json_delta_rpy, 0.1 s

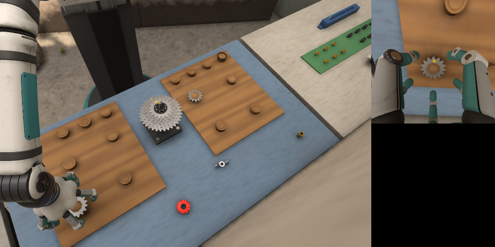R 738 -215 55, 0 0 -100, 60 80 0, 99, tips 0 -57 146, 54 -18 147, 33 46 147, -34 46 147, -54 -17 147. Base. Camera 942 21 770, -43 20 -88, 33 94 5

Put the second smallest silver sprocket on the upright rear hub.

{"arm": {"position": {"x": 0.1, "y": 0.9, "z": -9.8}, "grip": 0.61, "thumb": {"thumb_x": 0.0, "thumb_y": 2.2, "thumb_z": 0.0}, "index": {"index_x": -2.1, "index_y": 0.6, "index_z": 0.0}, "middle": {"middle_x": -1.1, "middle_y": -1.7, "middle_z": 0.0}, "ring": {"ring_x": 1.4, "ring_y": -1.0, "ring_z": 0.0}, "little": {"little_x": 2.3, "little_y": 0.0, "little_z": 0.0}}}
